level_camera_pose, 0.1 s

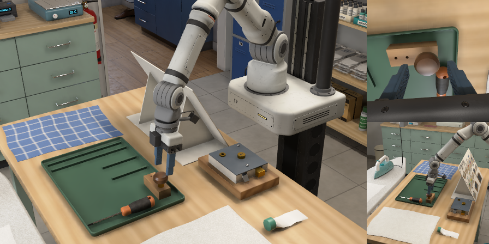R -75 829 1270, -10 99 -7, 52 -1 -85, 57. Base. Camera 933, -1 47 88, 100 2 0
R481707567490599493552499415057 B500500500

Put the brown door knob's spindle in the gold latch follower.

R481707568491599493552499415057
